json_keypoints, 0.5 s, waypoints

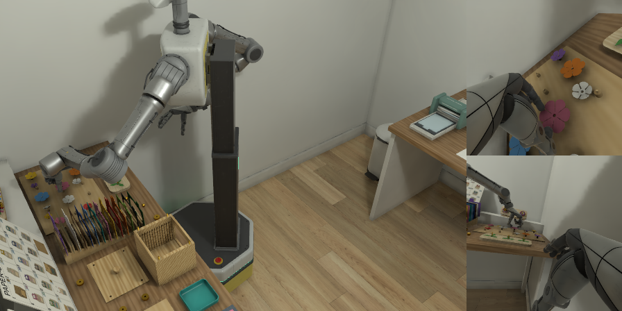R 163 -140 58, 32 54 -78, 87 16 47, 104, tips 9 -10 133, 25 112 135, 6 113 135, -11 113 131. L 604 284 35, 2 1 -100, -60 80 0, 19, tips 16 -26 123, 17 -74 124, 7 -47 80, -11 -43 72. Base. Camera -226 1709 1349, 3 -79 -62, -100 -4 0
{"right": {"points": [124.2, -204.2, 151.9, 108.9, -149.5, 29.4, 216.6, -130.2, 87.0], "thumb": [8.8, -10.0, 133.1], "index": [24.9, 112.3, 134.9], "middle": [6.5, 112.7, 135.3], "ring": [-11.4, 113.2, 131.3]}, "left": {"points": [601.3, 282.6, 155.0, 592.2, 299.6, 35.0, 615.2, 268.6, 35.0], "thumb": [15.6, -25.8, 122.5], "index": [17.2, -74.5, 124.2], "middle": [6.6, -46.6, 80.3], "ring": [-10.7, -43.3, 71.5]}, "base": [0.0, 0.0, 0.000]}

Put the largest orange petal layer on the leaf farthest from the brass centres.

{"right": {"points": [123.6, -204.1, 152.0, 108.3, -149.6, 29.4, 216.0, -130.2, 87.1], "thumb": [8.8, -9.9, 133.1], "index": [24.9, 112.2, 134.9], "middle": [6.5, 112.7, 135.4], "ring": [-11.4, 113.1, 131.4]}, "left": {"points": [497.8, 261.7, 185.5, 491.9, 277.5, 65.6, 510.6, 249.9, 65.6], "thumb": [15.8, -29.3, 121.6], "index": [18.2, -69.6, 122.4], "middle": [6.7, -47.2, 74.5], "ring": [-10.7, -44.3, 66.2]}}
